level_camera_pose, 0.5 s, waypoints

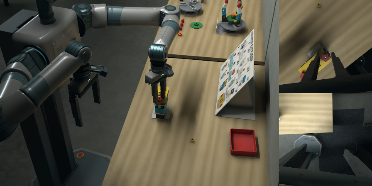R -236 970 1105, 0 100 0, -40 0 -92, 128. L 37 1195 1433, 0 100 -1, -73 0 -69, 39. Base. Camera 1333, -3 63 78, 100 5 0
R441743526500600500460500408128 L509799608500600499427500431039 B500500500

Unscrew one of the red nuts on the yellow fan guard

L509799608500600500411500546039
